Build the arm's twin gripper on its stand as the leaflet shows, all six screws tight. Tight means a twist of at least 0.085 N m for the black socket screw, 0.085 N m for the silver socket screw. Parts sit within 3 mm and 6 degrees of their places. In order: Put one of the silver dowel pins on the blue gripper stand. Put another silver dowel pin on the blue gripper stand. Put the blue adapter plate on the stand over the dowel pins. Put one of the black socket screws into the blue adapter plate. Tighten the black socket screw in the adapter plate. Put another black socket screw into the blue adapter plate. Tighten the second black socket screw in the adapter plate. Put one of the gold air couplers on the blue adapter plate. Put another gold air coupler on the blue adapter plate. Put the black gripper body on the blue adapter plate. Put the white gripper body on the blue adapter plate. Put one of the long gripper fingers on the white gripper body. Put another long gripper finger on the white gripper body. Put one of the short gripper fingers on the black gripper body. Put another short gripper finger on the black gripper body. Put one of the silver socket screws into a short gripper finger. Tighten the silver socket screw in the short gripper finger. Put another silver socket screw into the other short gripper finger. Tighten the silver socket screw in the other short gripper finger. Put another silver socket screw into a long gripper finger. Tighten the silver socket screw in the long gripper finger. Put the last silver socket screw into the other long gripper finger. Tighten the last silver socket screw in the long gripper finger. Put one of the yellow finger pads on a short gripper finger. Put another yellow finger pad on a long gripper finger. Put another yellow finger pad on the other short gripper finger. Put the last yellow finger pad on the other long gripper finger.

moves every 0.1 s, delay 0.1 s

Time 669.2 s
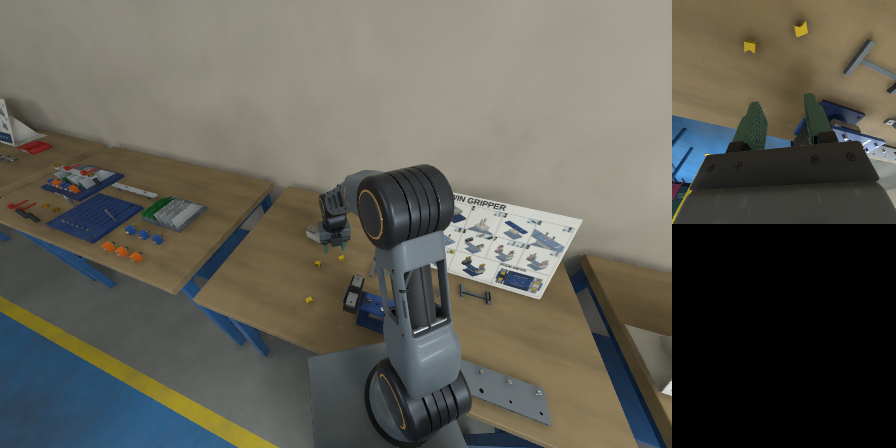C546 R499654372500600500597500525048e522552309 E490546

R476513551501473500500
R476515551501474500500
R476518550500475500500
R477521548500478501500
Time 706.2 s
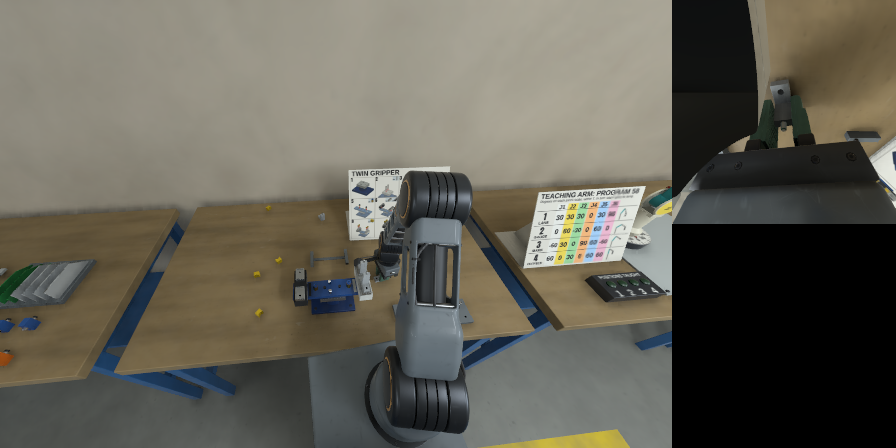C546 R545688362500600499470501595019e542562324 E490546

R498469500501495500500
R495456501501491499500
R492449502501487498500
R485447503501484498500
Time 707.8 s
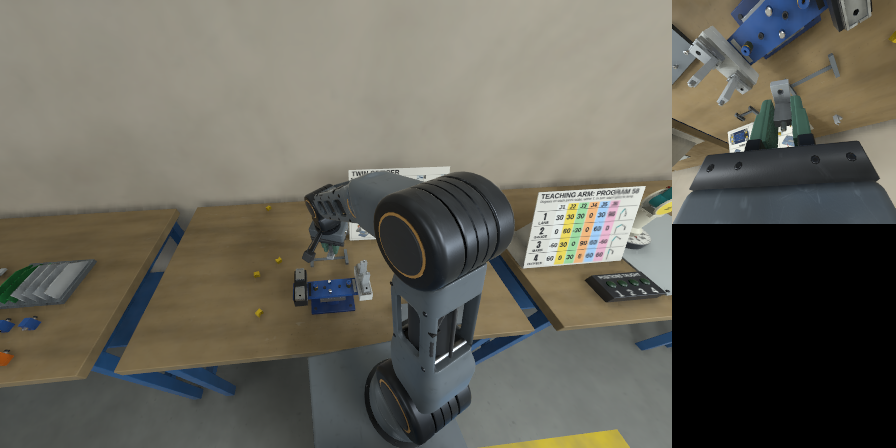C546 R496638356510599509404508526019e526542289 E490546

R461515466499482497500
R464521464499483497500
R469526465499486498500
R479527474499490499500
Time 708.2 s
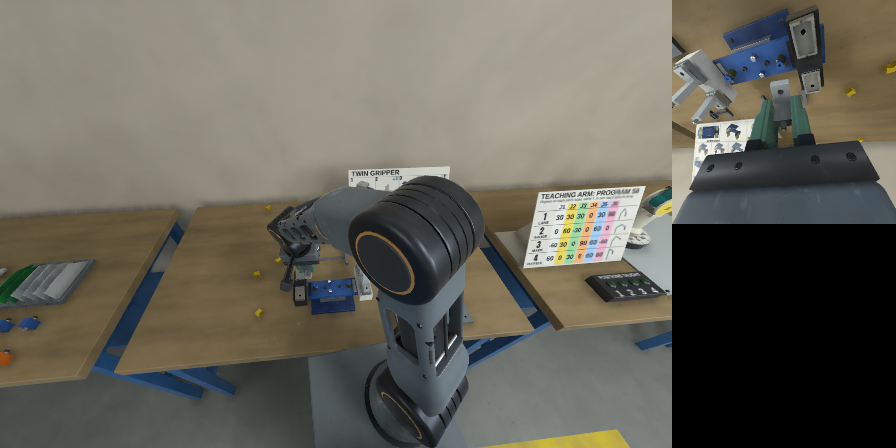C546 R479644341513598511401513499019e519543287 E490546

R490524485499494499500
R496515495
R499506499
hold
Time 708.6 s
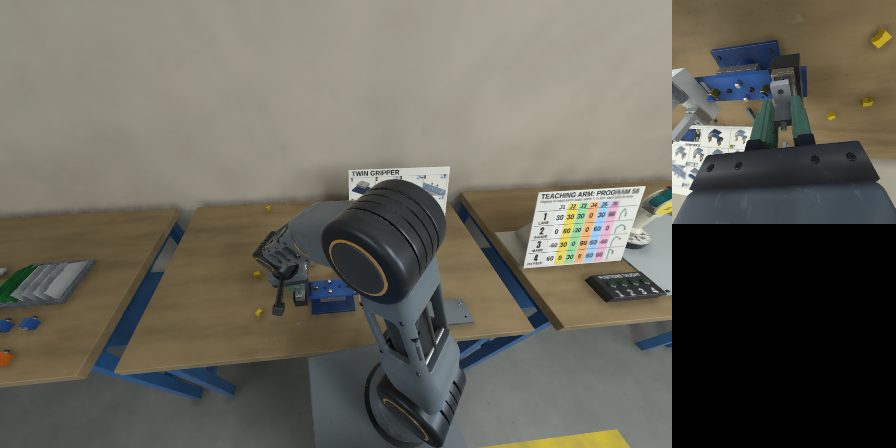C546 R473653334514598512402515489019e514545288 E490546

hold
hold
R501500502
R501499504
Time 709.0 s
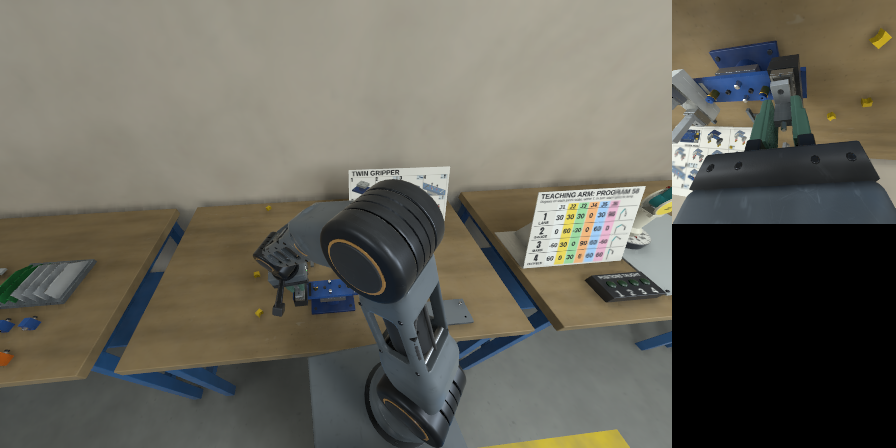C546 R473653334513598512402515489019e513545289 E490546

R500499504
R500500502
hold
hold
R500503500500499500500
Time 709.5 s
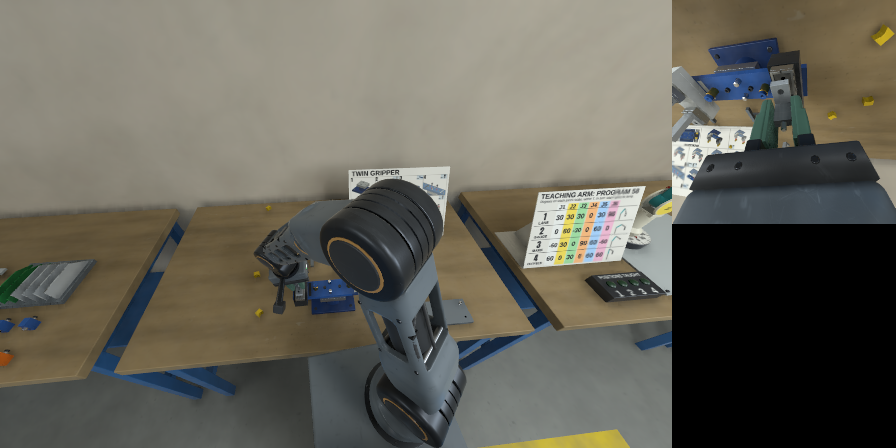C546 R474653335514598512402515489019e513545289 E490546

R501505500500498500500
R501506500
R500505500
R500504500
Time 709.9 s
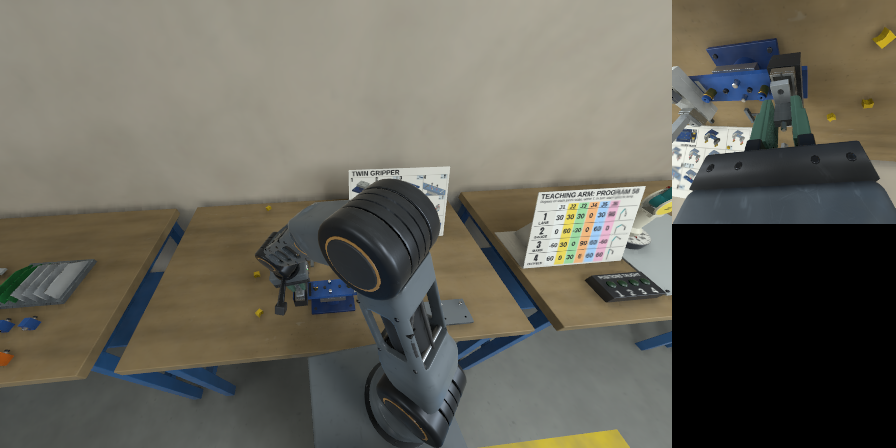C546 R474655335513598512402515487019e513546290 E490546

R499502499
R499501498
R498501497
R499501499497500503500
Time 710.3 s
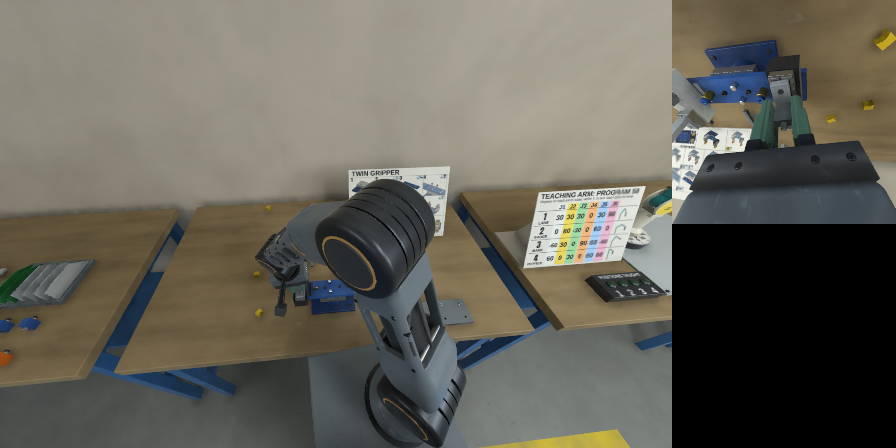C546 R473656335513598512402515487019e512546290 E490546

R501502500493500507500
R501504500491500509500
R501504501492500508500
R501504501495500505500
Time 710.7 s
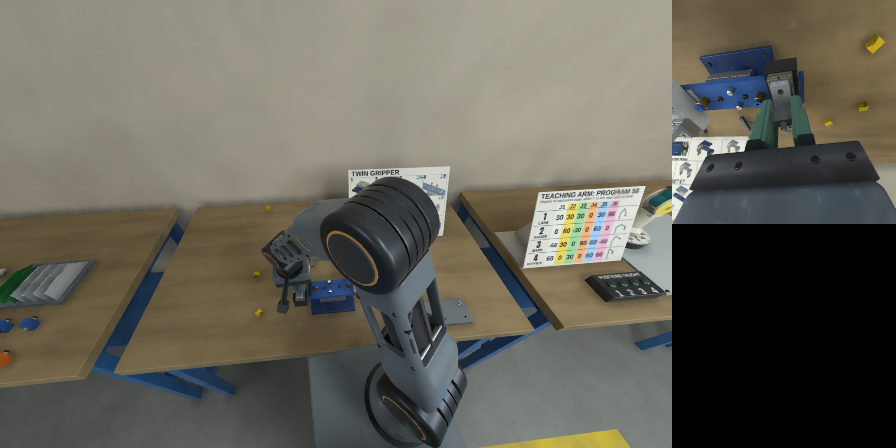C546 R473657335505600504401506487019e513546291 E490546

hold
R501502500
hold
hold
R501502500500500500524
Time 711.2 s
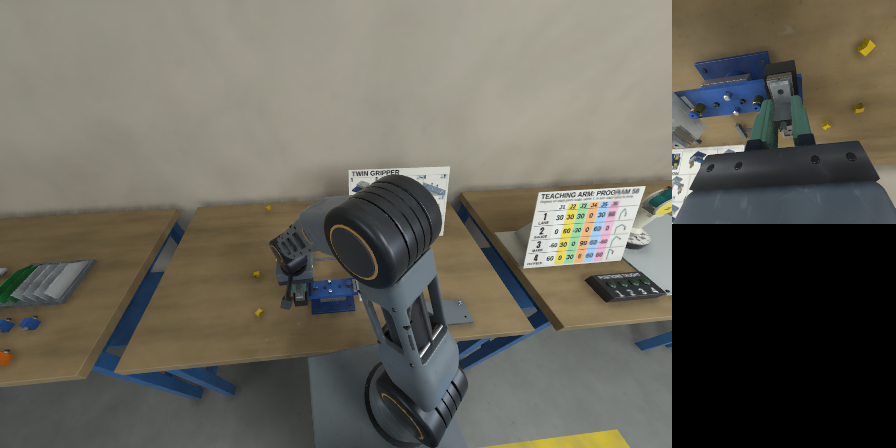C546 R474658335501600500401501487019e514546293 E490546

hold
hold
hold
hold
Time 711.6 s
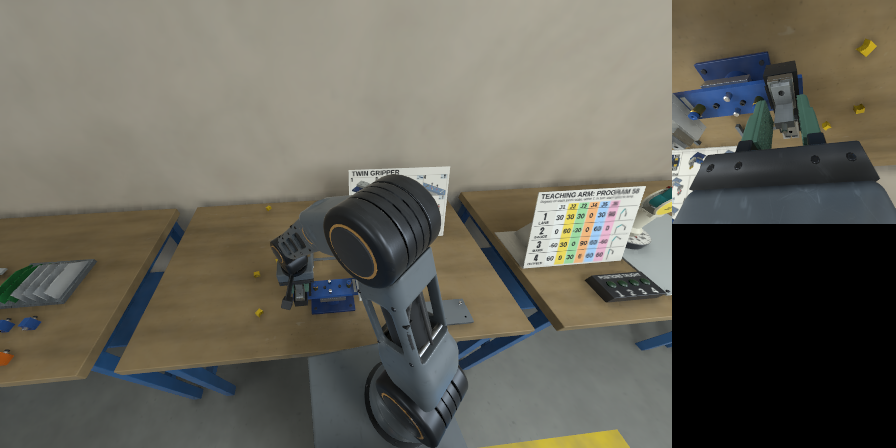C546 R474658335501600499401501487037e514546293 E490546

hold
R500493500
R500482500
R500474501500501500500
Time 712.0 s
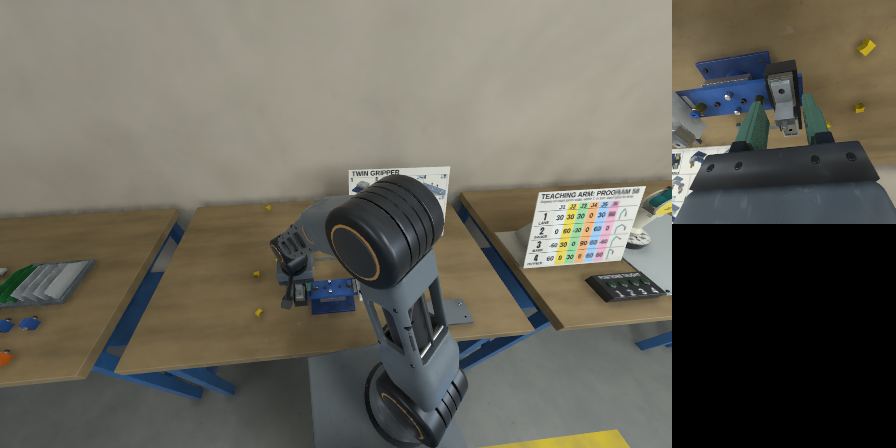C546 R474656335501600500401501487043e514546292 E490546

R501472503500503500500
R502479512500509500500
R504488527500518500500
R506499540500528500500
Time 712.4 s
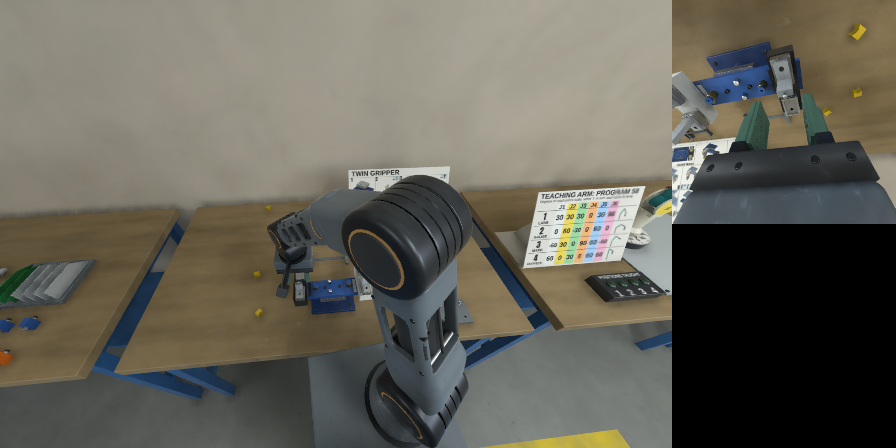C546 R475646339501600500400501496043e519543289 E490546

R508507549500538500500
R508512551500544500500
R508515549500546500500
R507517546500547500500
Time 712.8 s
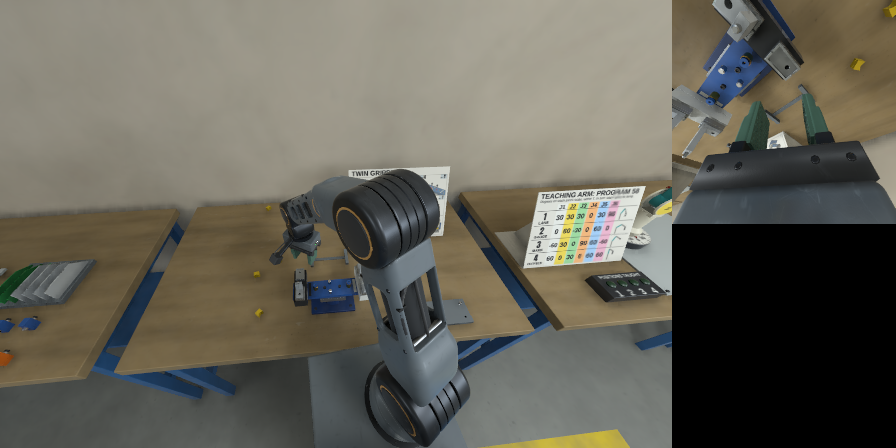C546 R478649359500600499413501550043e516548300 E490546

R506517543501547500500
R506517542501548499500
R507517541500548499500
R507517541500547500500
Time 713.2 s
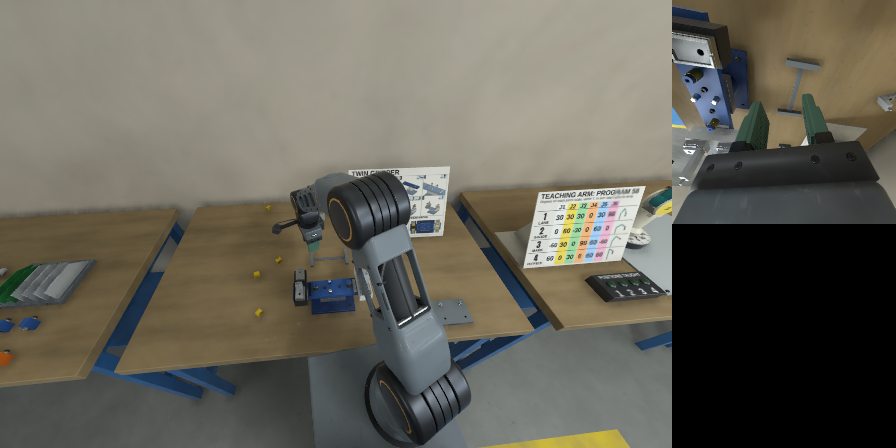C546 R480656377501600499464501593043e513557313 E490546

R506518542501548500500
R506519543501548500500
R507520544501547500500
R507521547501546500500
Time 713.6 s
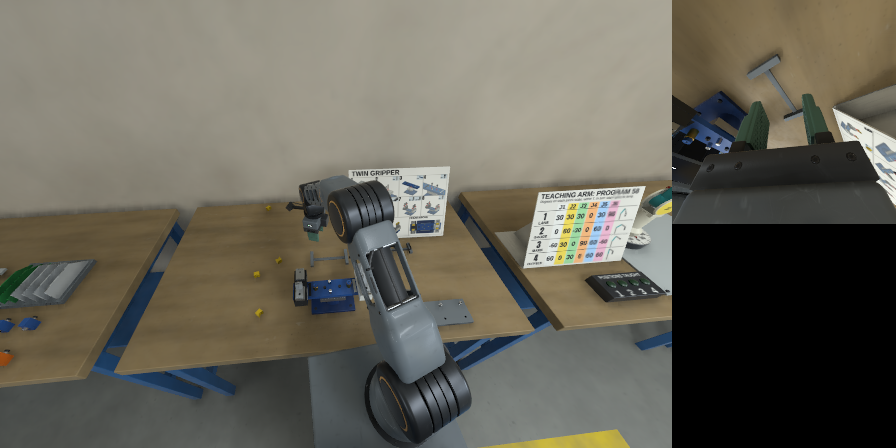C546 R483664394500600499532501595043e512570326 E490546

R508524550501545500500
R507523546501537500500
R506519538501526500500
R504512525500515500500
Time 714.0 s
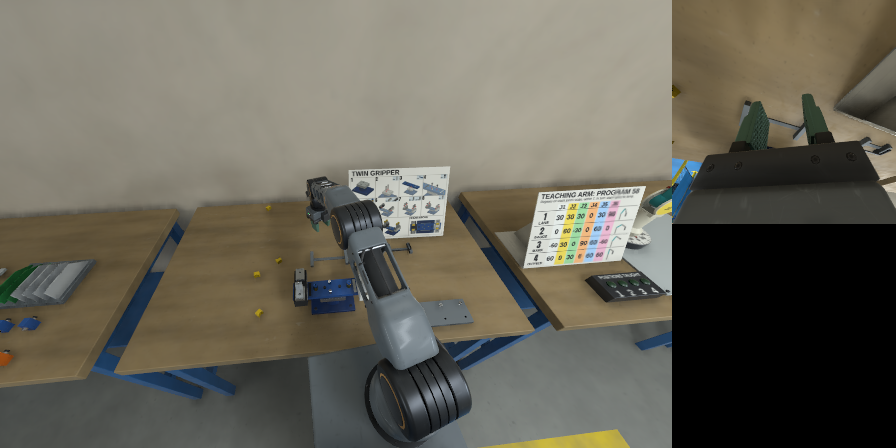C546 R486673413500600499579500561043e513591338 E490546

R501506512500507500500
hold
hold
hold
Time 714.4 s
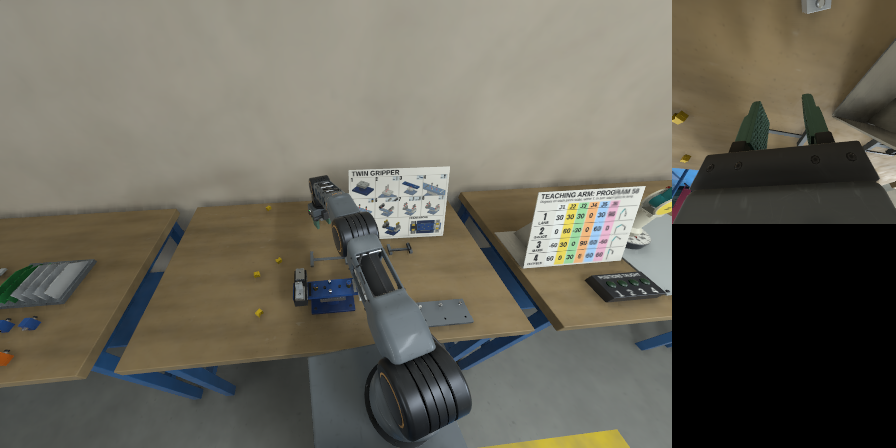C546 R487675418500600499585500553043e513603341 E490546

B504500500
B516500500
B532500500
B545500502
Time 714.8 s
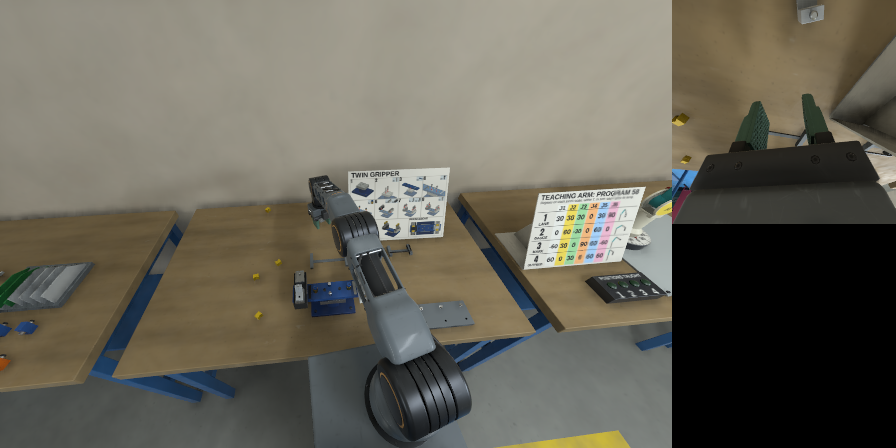C546 R487675419500600499585500553043e513603341 E490546

B551500503
B550501503
B543501502
B529500501
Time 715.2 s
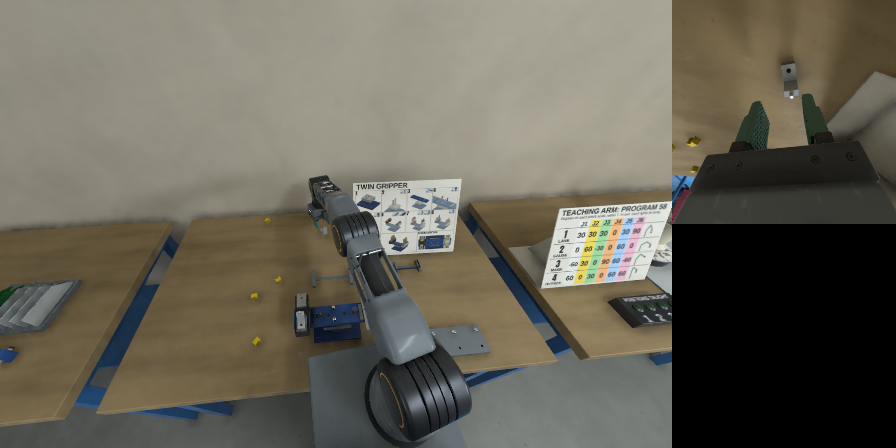C546 R487675418500600499585500553043e514603339 E490546

hold
hold
hold
hold
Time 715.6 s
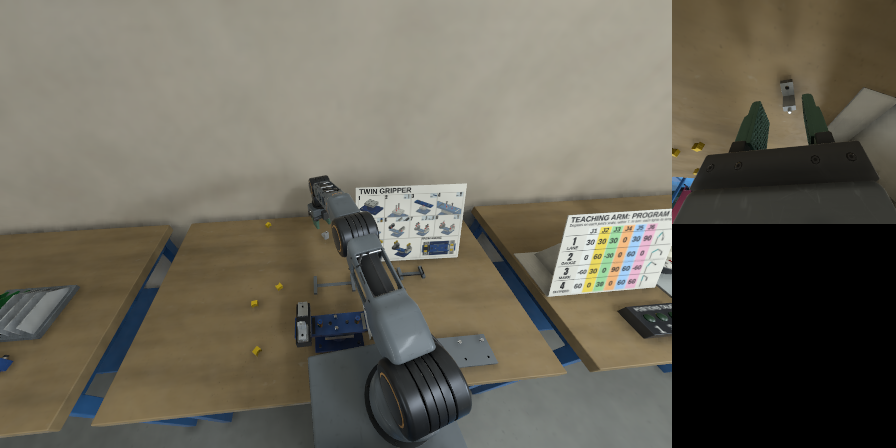C546 R487675419500600499585500553043e513603342 E490546

hold
hold
hold
hold
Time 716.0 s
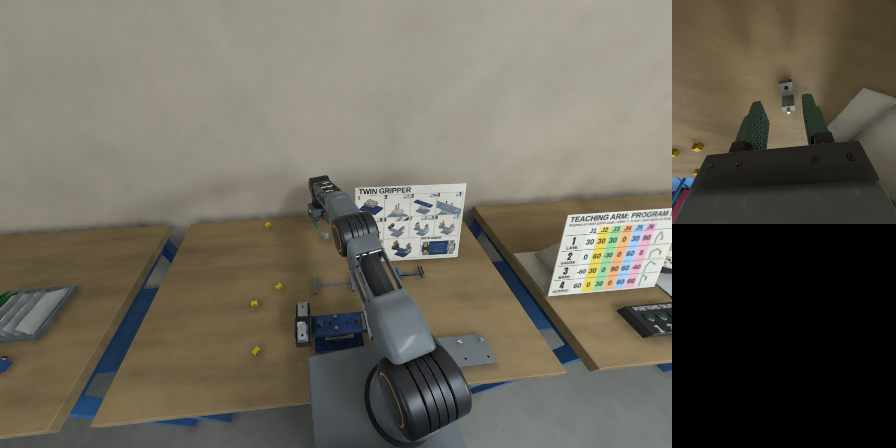C546 R487675418500600499585500553043e513603341 E490546

hold
R501501499
R505505493
R510510486
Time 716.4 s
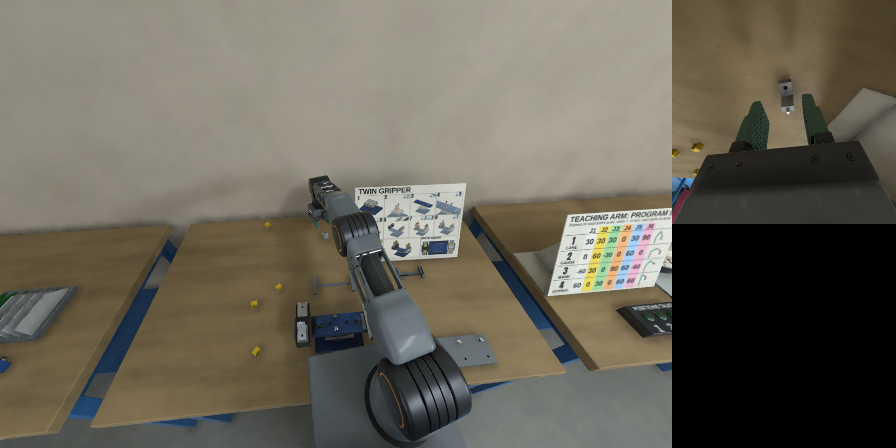C546 R487676418500600499585500553043e513602341 E490546

R510512485
R507514490
R503516496
R502518499
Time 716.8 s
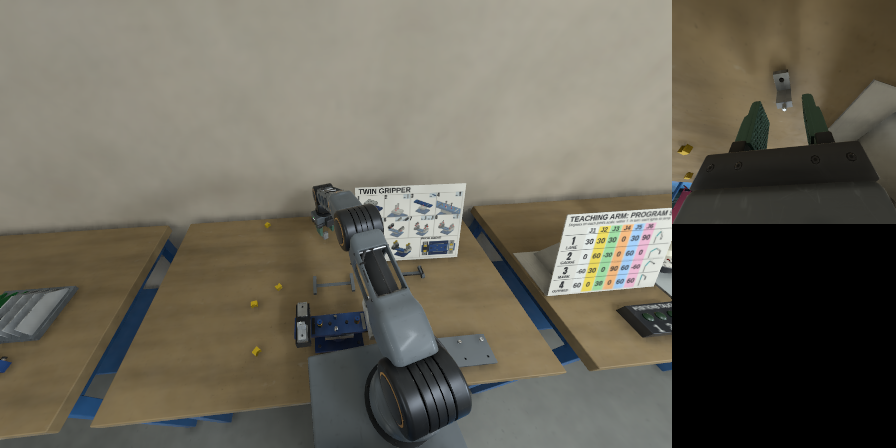C546 R490681413500600499585500553043e514595340 E490546

R501517500
R500515500
R499510500
hold
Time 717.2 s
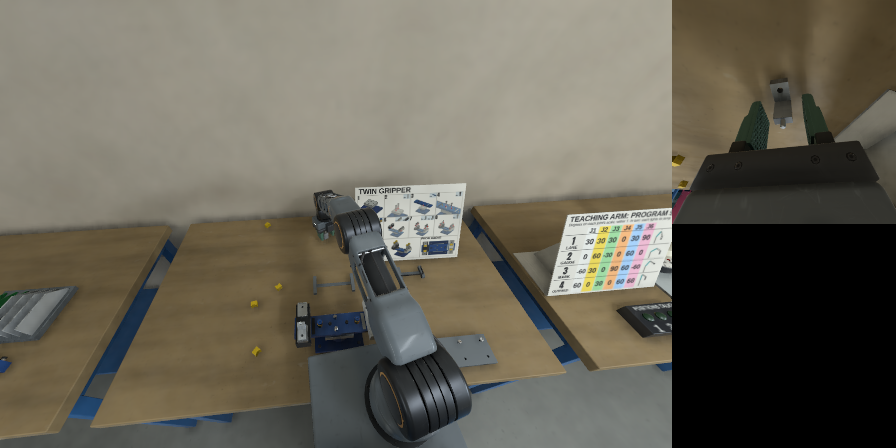C546 R491688413500600499585500553043e514599341 E490546

R500500500
hold
R500500500501500500460
R500500500501500500460
R500500500500500500460
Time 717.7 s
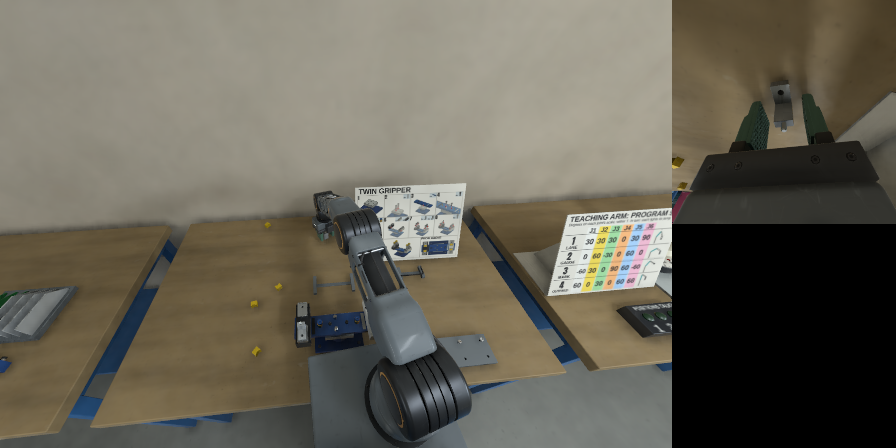C546 R491688413500600500585500553043e514600341 E490546

hold
hold
R500500500500500500464
hold
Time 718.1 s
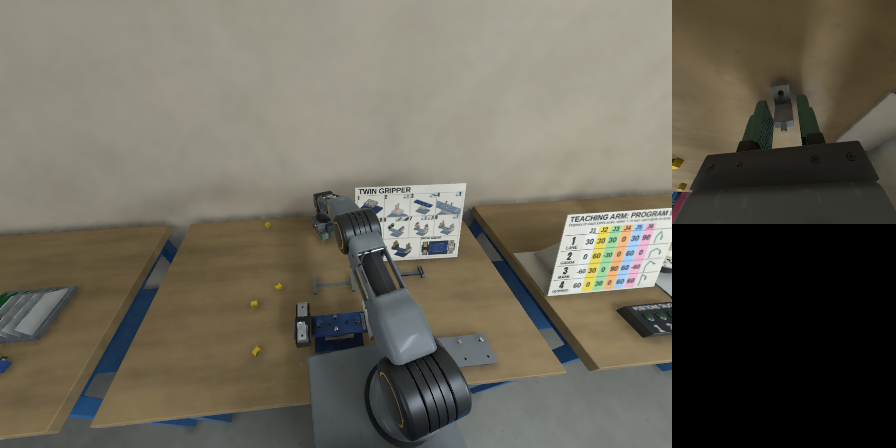C546 R491688413500600500585500553027e514600341 E490546

hold
R500497499
R500487496500501500500
R499475491500502500500
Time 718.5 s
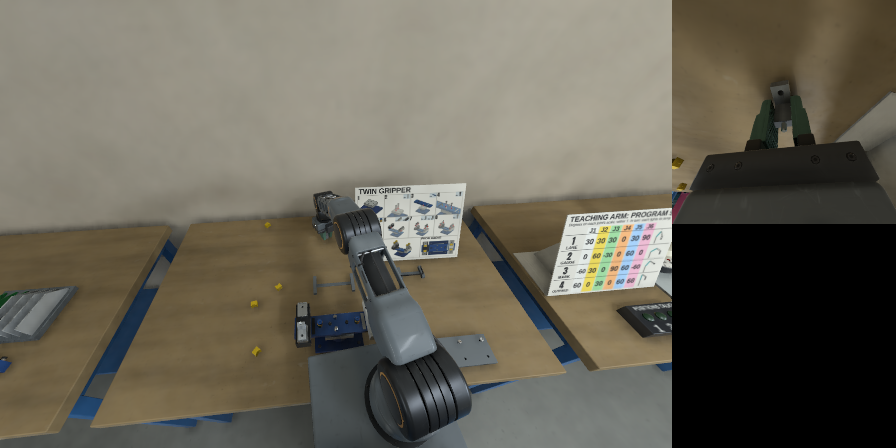C546 R491688413500600500585500553019e514600341 E490546

R497467478499503499500
R495465466499504498500
R494467457499505498500
R494470453498505498500
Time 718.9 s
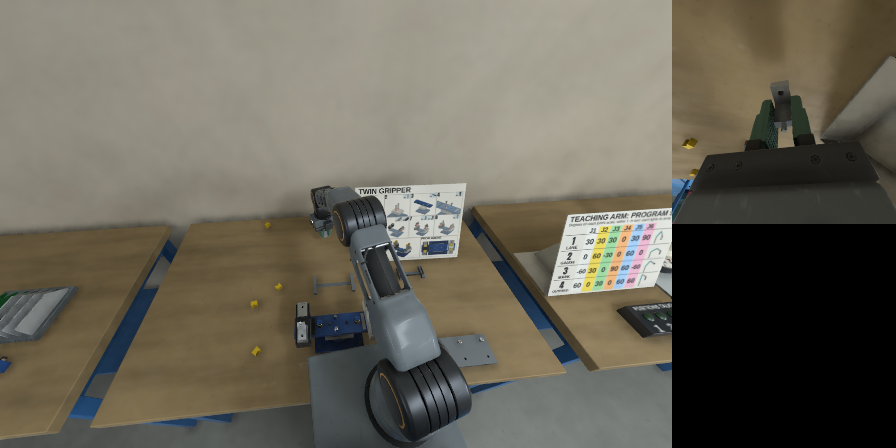C546 R489676404501600499587499550019e514584335 E490546

R494474452498506498500
R494476451498507497500
R494478450498507497500
R493479449498507497500
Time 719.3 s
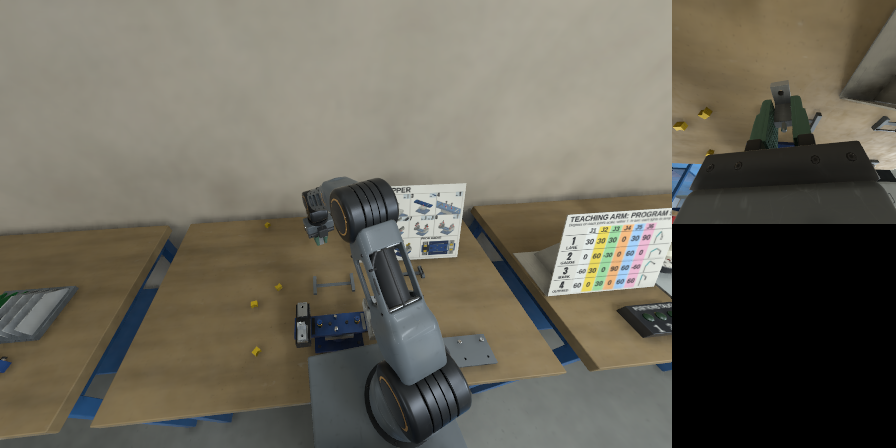C546 R487665384504600498591497542019e513566322 E490546

R493480449498507497500
R493481449498507496500
R493483448498507496500
R493484447498508497500
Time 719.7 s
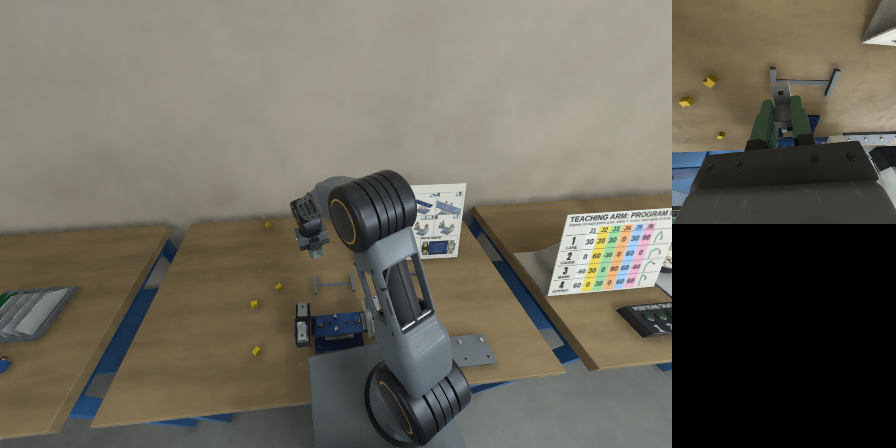C546 R484656363508600495594493532019e514554308 E490546

R493485446498508497500
R493487447499507497500
R493490446499506497500
R493493446499505497500
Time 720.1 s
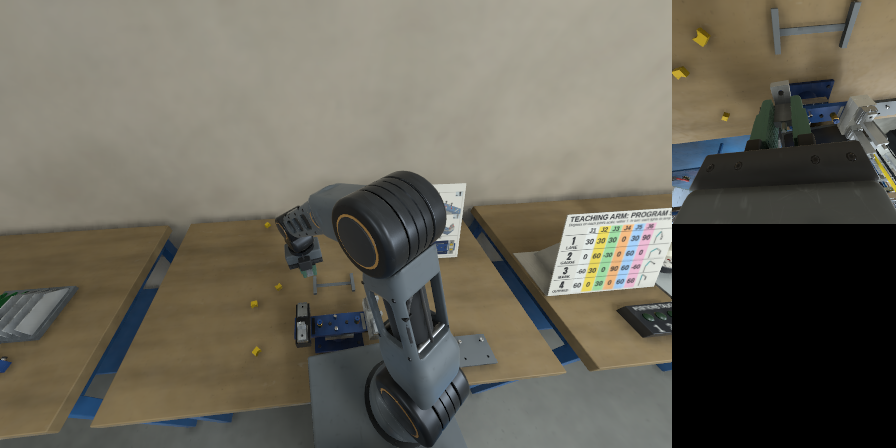C546 R481650341512599493597489522019e516546294 E490546

R493498449498505498500
R493504455499504498500
R495512470499503499500
R498517483
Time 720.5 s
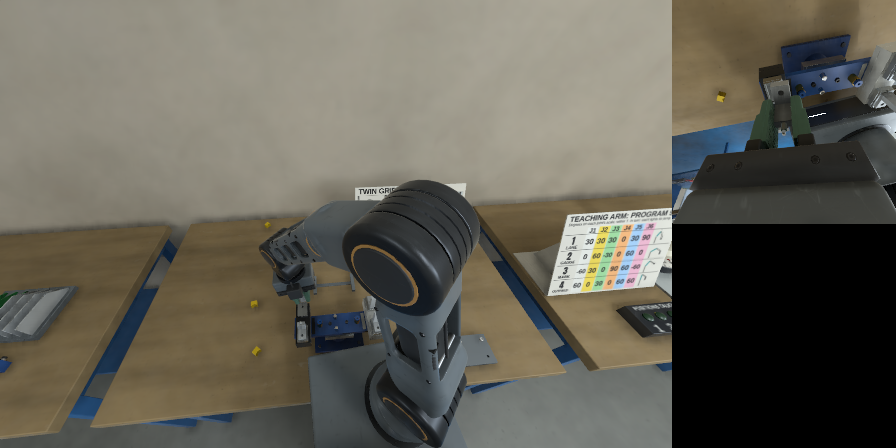C546 R479649321515598492598486516019e519542284 E490546

R499512494499501500500
R499504498
hold
R500500500
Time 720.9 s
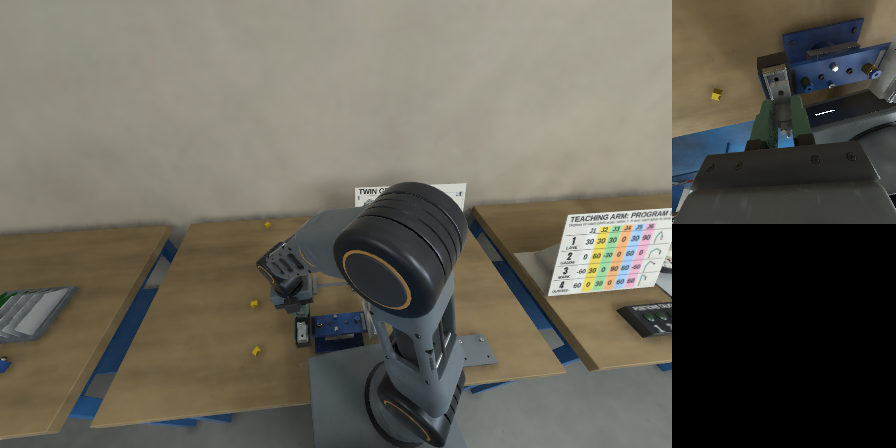C546 R478653316516598491598486514019e517543284 E490546

hold
R500503501
R499505501500501500500
R499506501
R499505501
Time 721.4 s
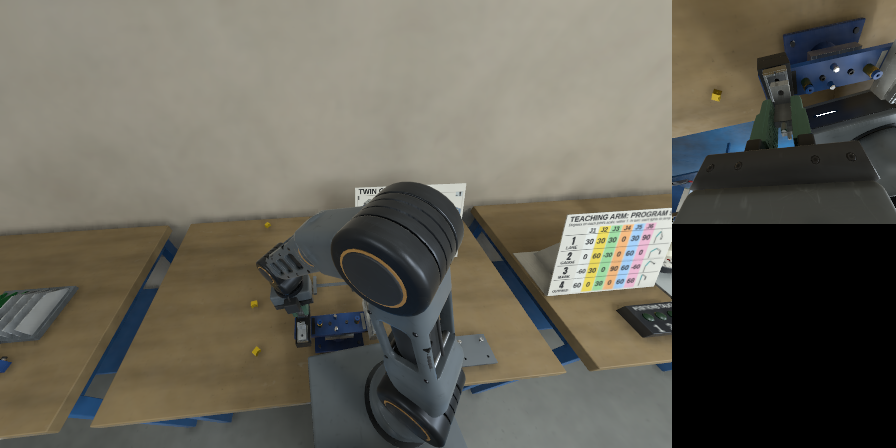C546 R478654316516598490598486514019e516543285 E490546

R500503500
R500502501
R499501501
R498501502501500501500
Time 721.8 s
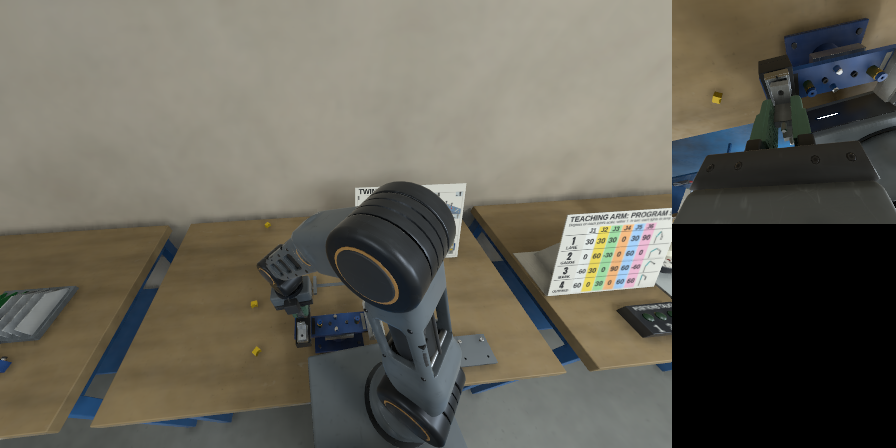C546 R478656316515598490598486513019e515544286 E490546

R499501501503500505500
R501502500505500508500
R501503499506500510500
R501504499505500510500
